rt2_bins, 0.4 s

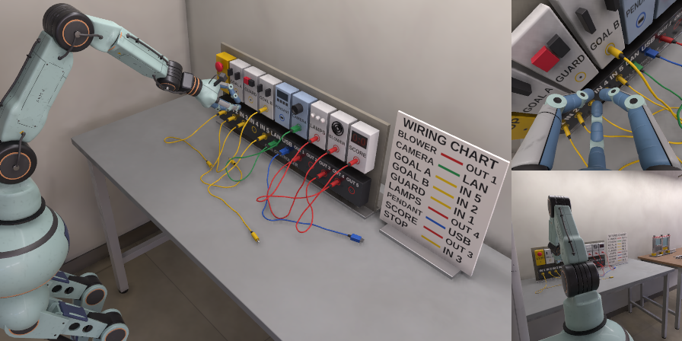R 669 -12 190, 81 -18 -56, -58 -38 -72, 11, tips 0 -13 147, 11 6 147, -12 7 147. Base. Camera -138 -1333 1044, 45 67 -59, 83 -56 -1

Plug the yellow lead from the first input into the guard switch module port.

0 107 130 124 148 119 88 232 128 127 128 129 128 128 127 128 128 128 128 128
